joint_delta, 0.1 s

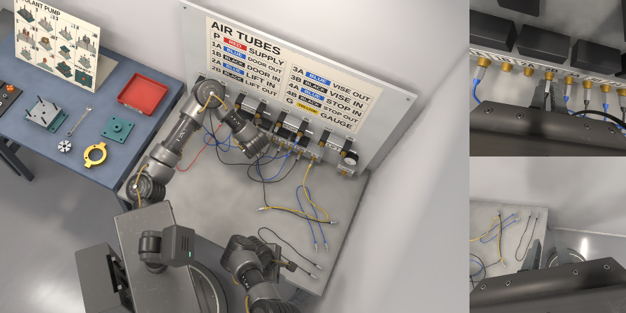R joints 149 7 -106 132 -70 23 55, 406 -119 280, 43 -21 -88, -43 -90 0, 28. L joints 116 40 -136 113 -72 -27 25, 564 437 77, 44 44 -78, 70 -71 0, 12. Torso joints 655. Base. Camera 110 -330 1692, 18 40 -90, 94 -32 5

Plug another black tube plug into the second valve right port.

R498498499496499500498500 L497501497490505493492488 B500500500
